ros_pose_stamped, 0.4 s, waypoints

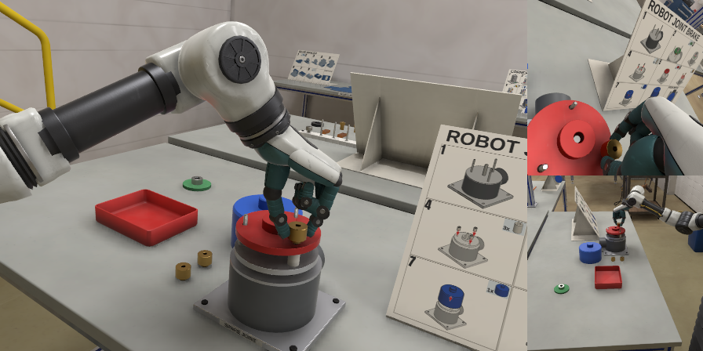R 497 -662 153, -1 -1 -100, 80 -59 -1, 8, tips 15 32 124, 15 65 125, 6 44 63, -10 41 57, -21 41 51. Base. Camera 79 -900 387, 77 54 -33, 60 -80 8
pose: {position: {x: 0.4973, y: -0.6618, z: 0.1534}, orientation: {x: 0.893, y: 0.451, z: -0.008, w: 0.001}}
gripper: {position: 0.0076}
thumb: {thumb_x: 0.0152, thumb_y: 0.0320, thumb_z: 0.1236}
index: {index_x: 0.0152, index_y: 0.0650, index_z: 0.1251}
middle: {middle_x: 0.0064, middle_y: 0.0441, middle_z: 0.0630}
ring: {ring_x: -0.0100, ring_y: 0.0414, ring_z: 0.0570}
little: {little_x: -0.0214, little_y: 0.0407, little_z: 0.0514}
base: {forward: 0.0000, left: 0.0000, turn_left: 0.000}

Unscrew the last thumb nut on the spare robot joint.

pose: {position: {x: 0.4974, y: -0.6630, z: 0.1525}, orientation: {x: 0.714, y: 0.700, z: -0.005, w: -0.003}}
gripper: {position: 0.0000}
thumb: {thumb_x: 0.0162, thumb_y: 0.0433, thumb_z: 0.1202}
index: {index_x: 0.0171, index_y: 0.0534, index_z: 0.1216}
middle: {middle_x: 0.0064, middle_y: 0.0445, middle_z: 0.0626}
ring: {ring_x: -0.0102, ring_y: 0.0425, ring_z: 0.0559}
little: {little_x: -0.0215, little_y: 0.0418, little_z: 0.0503}
